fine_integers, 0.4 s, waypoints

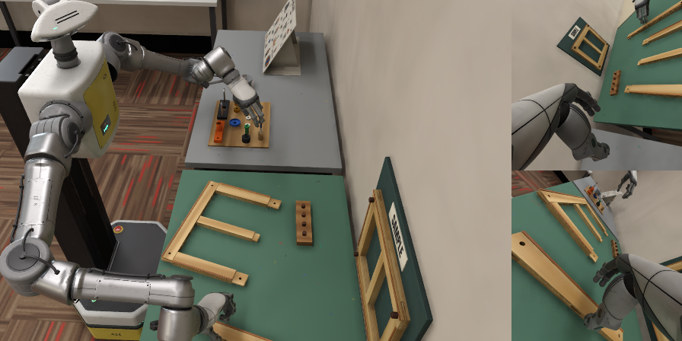R 552 -587 61, 31 -3 -95, 29 95 7, 63, tips 12 11 134, 25 90 135, 6 90 135, -11 43 71. L 597 113 218, 30 8 -95, -62 77 -14, 64, tips 12 -11 134, 26 -91 136, 7 -90 135, -11 -43 71. Base. Camera 656 -1121 1137, -3 72 -69, 100 4 1
55153,-58727,6094,4371,27885,321,6287,1212,1114,13390,2535,9004,13541,650,9038,13548,-1091,4308,7120,59684,11298,21807,-9650,26566,-469,6352,1210,-1091,13373,2563,-9082,13555,690,-9045,13524,-1056,-4339,7094,0,0,0

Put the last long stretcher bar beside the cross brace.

55040,-58654,1902,4396,27866,195,6322,1212,1125,13391,2534,9022,13541,648,9056,13551,-1095,4354,7051,59645,11355,21813,-9656,26571,-482,6306,1176,-1105,13371,2561,-9098,13556,688,-9061,13527,-1056,-4354,7067,2,-8,4
